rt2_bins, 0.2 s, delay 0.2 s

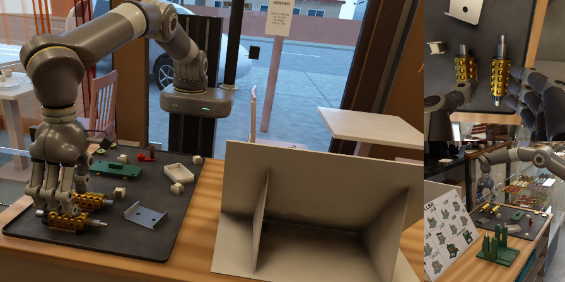R 787 -100 78, -2 1 -100, 100 0 -2, 51, tips 0 -40 176, 30 34 178, 0 34 178, -30 34 178. Base. Camera 1291 245 464, -91 -10 -39, -14 99 9

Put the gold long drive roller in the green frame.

0 128 128 128 128 128 128 182 128 129 128 128 129 128 128 129 128 128 129 128 128 128 128
